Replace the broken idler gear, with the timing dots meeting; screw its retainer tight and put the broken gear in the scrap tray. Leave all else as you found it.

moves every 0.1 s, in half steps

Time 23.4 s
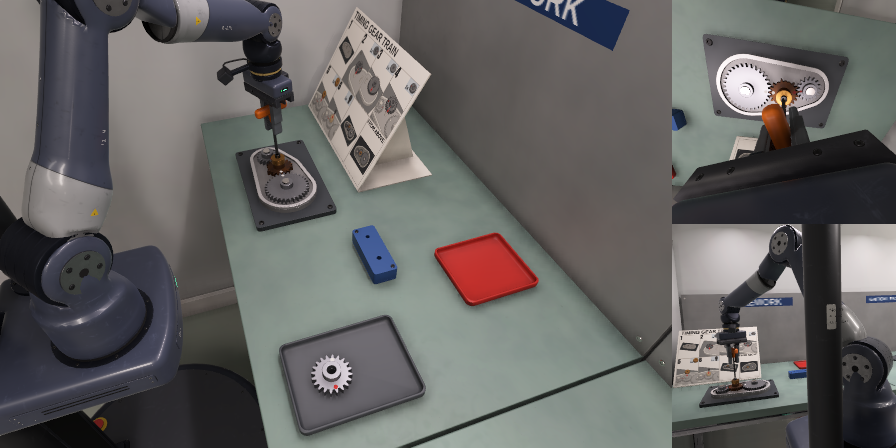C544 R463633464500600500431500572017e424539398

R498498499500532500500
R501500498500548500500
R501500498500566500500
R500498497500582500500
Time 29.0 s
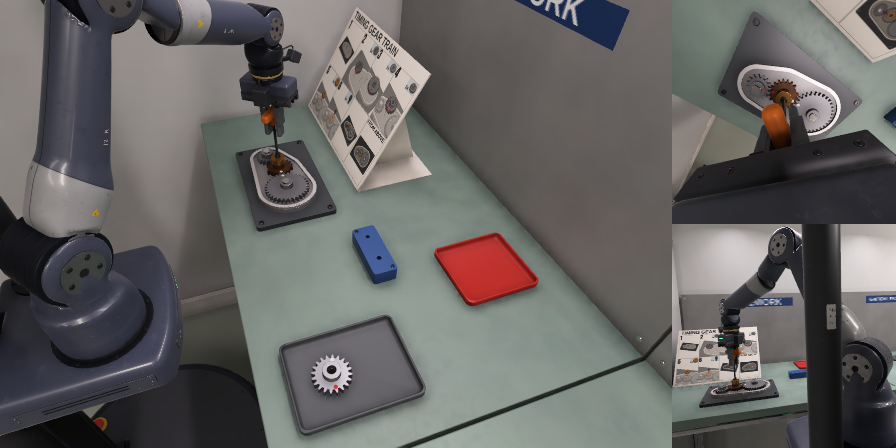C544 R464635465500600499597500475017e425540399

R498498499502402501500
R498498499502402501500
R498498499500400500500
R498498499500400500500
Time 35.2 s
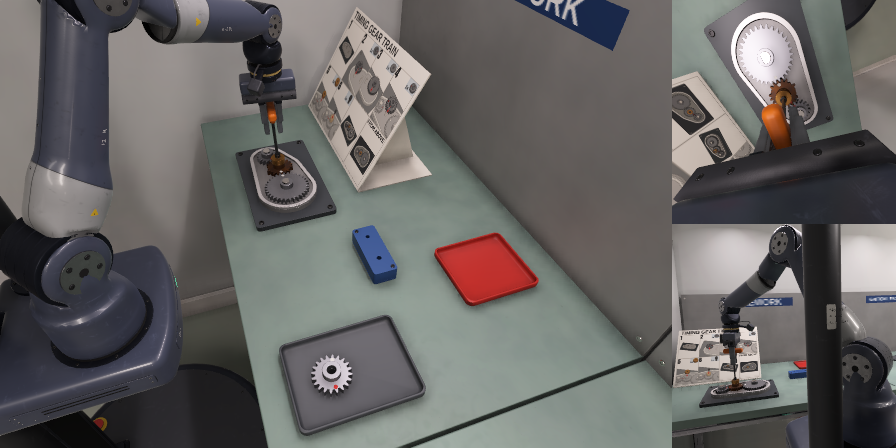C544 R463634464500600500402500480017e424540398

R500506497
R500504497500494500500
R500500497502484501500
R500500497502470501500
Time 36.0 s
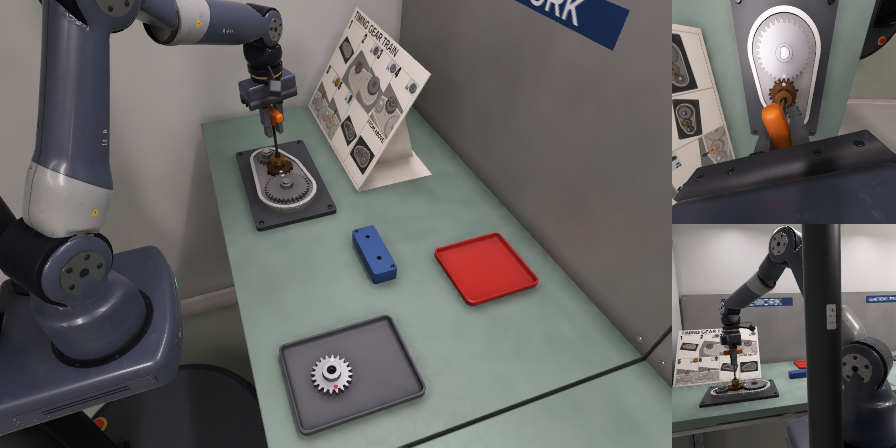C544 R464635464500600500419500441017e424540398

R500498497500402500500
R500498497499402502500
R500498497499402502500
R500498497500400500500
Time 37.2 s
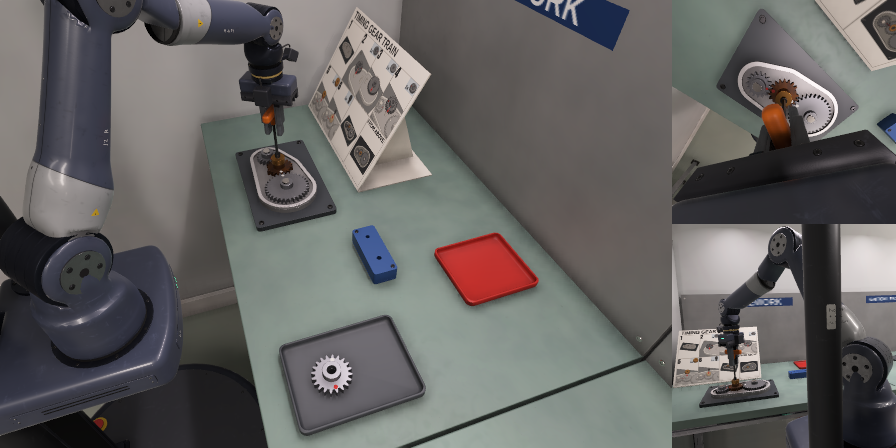C544 R464635465500600500599500484017e424540399

R498498499500400500500
R498498499500402500500
R498498499500400500500
R500498497502400501500
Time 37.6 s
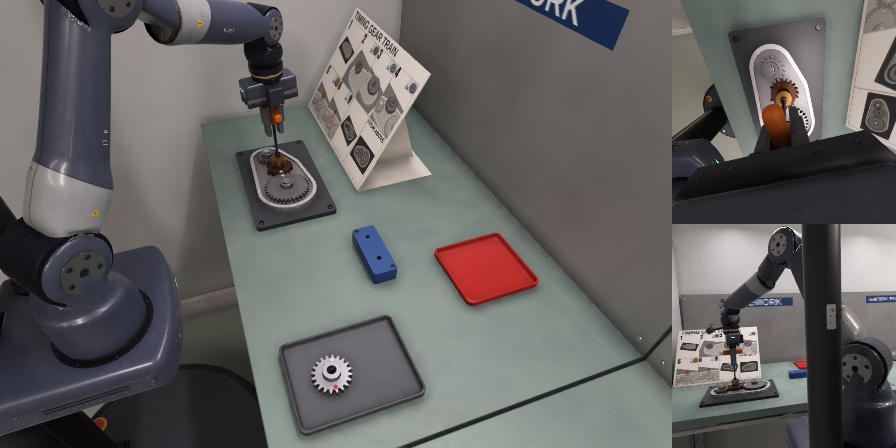C544 R464635465500600499583500556017e424540399

R500498497502400501500
R500498497502400501500
R498498499500398500500
R498498499500400500500
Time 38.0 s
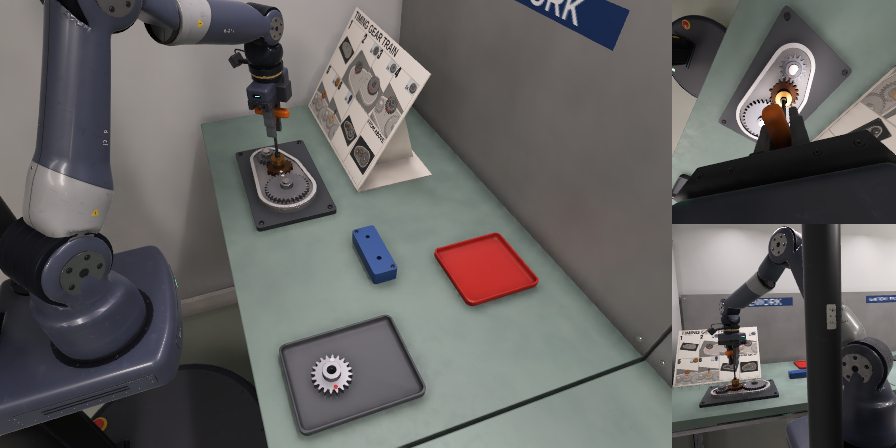C544 R464635465500600500520500598017e424540399

R498498499500402500500
R498498496502408501500
R500498497502416501500
R500498497502430501500
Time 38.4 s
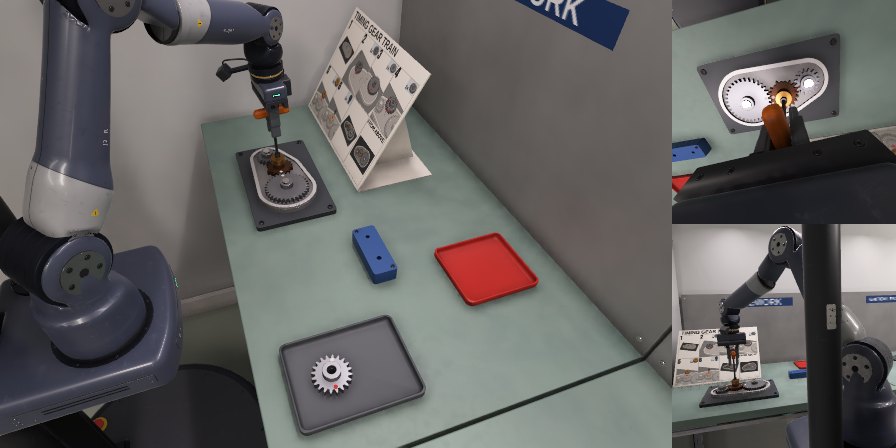C544 R464635465500600500452500588017e424540399

R500498497500448500500
R500498497501464498500
R500498497501478498500
R500498497500490500500
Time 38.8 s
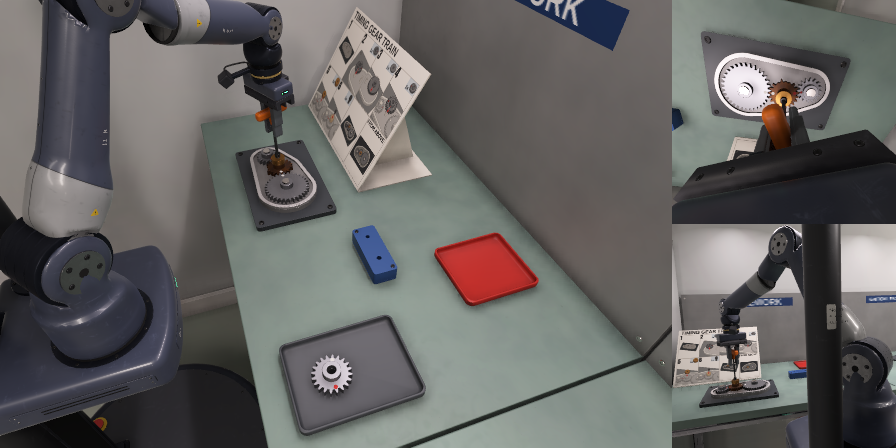C544 R463635464500600500430500571017e424540399

hold
hold
hold
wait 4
R500496497500502500500
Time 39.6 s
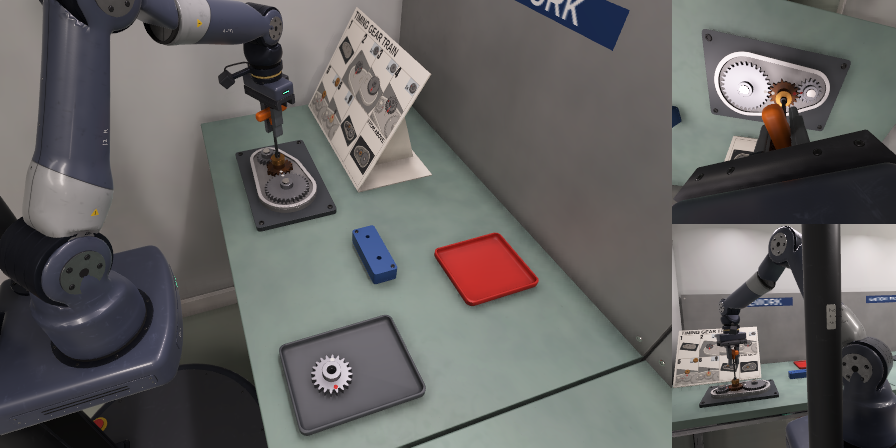C544 R464635464500600500428500569017e424540399

R500492497
R500488497500504500500
R500486497500506500500
R500492497500510500500
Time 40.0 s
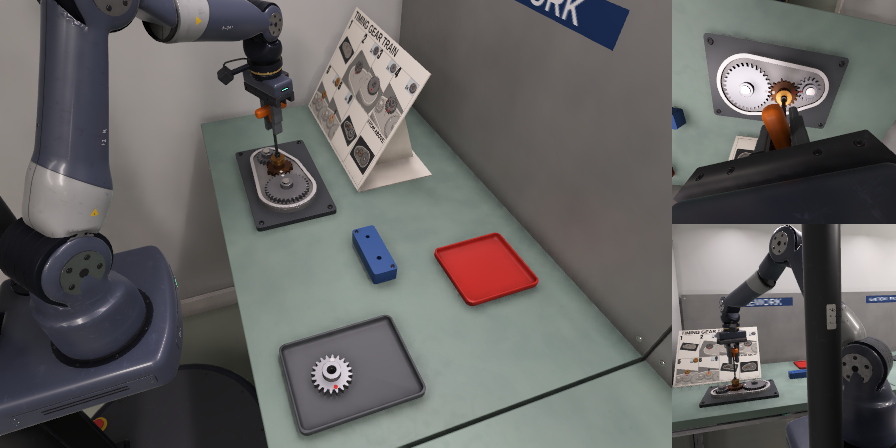C544 R464632464500600500431500572017e424539398

R501496498500518500500
R501498498500532500500
R500500497500548500500
R500500497500568500500
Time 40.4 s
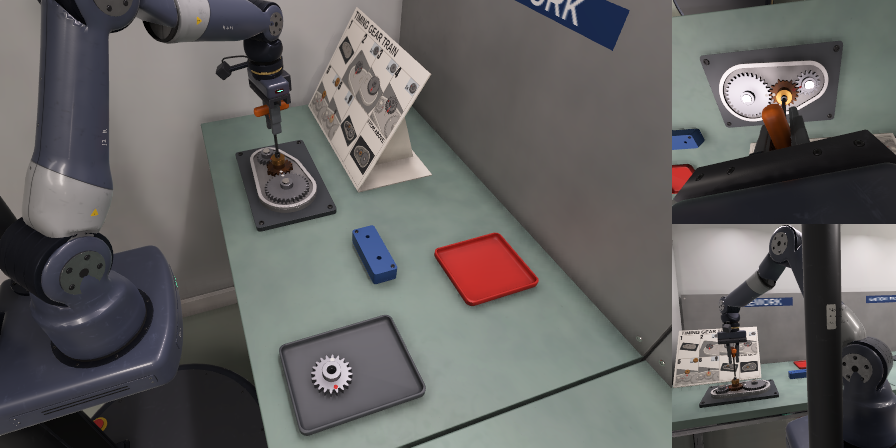C544 R464633464500600500450500586017e424539398

R498498499500582500500
R498498499500594500500
R500498497501602498500
R500498497500604500500
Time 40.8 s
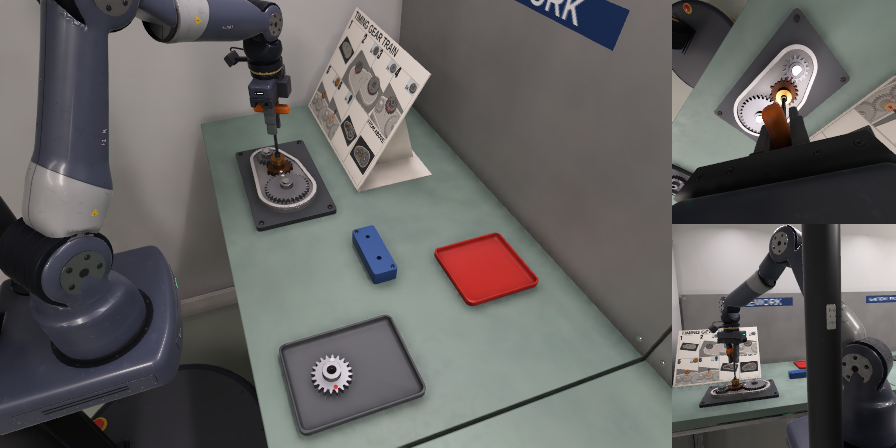C544 R464633464500600500517500598017e424539398

R500498497500604500500
R501498498500606500500
R500498497500608500500
R500498497500608500500
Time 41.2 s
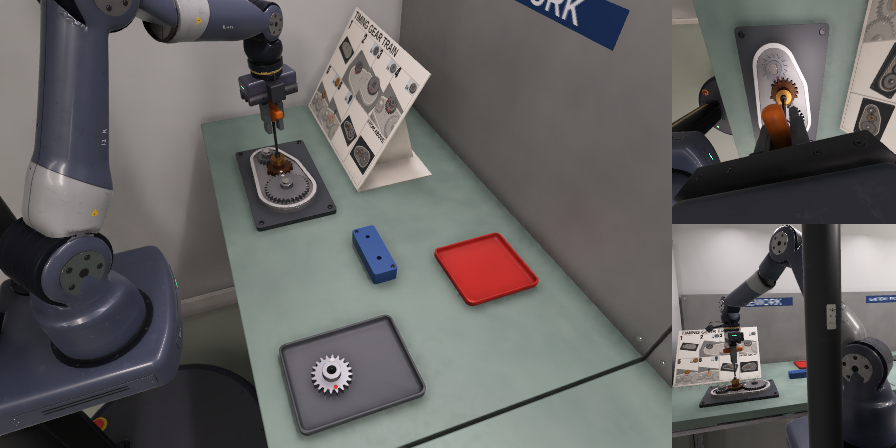C544 R464633464500600500583500555017e424539398

R500498497500606500500
R500498497500606500500
R500498497500606500500
R500498497500606500500
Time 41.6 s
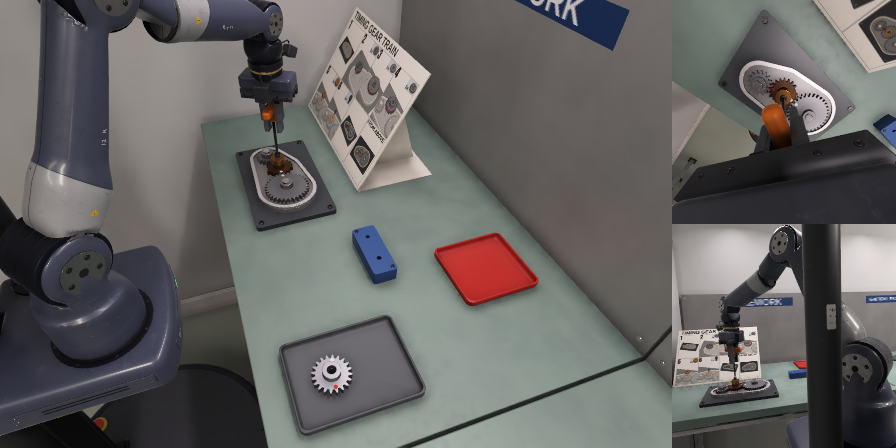C544 R464633464500600500595500468017e424539398

R500498497500606500500
R500498497500606500500
R500498497500606500500
R500500497500606500500
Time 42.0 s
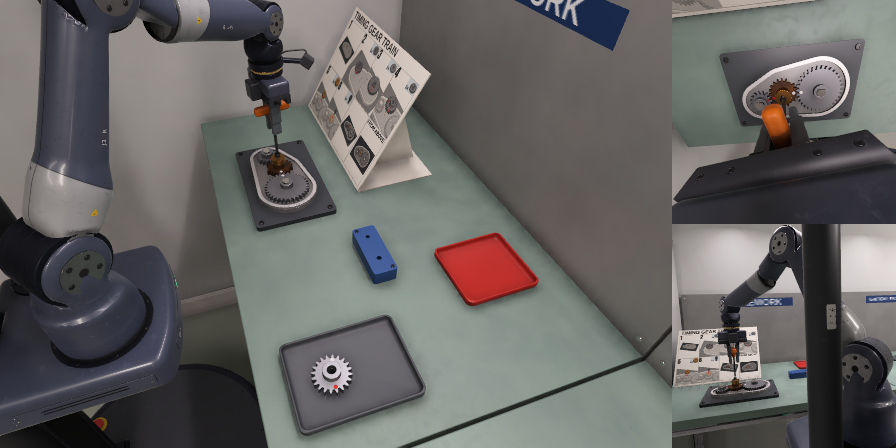C544 R464633464500600499541500409017e424539398

R498500499501606498500
R498498499501606498500
R500496497500608500500
R500498497502606501500
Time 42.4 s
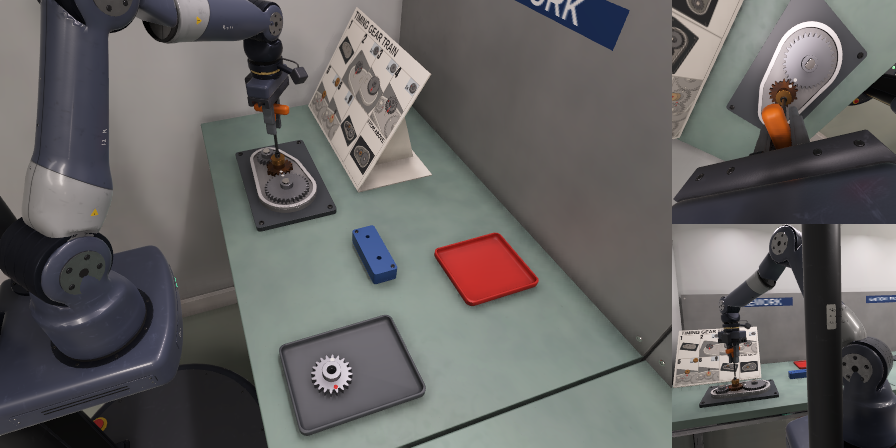C544 R464633464500600500462500407017e424539398

R498500499500604500500
R497498498500598500500
R498498499500590500500
R500498497501574498500
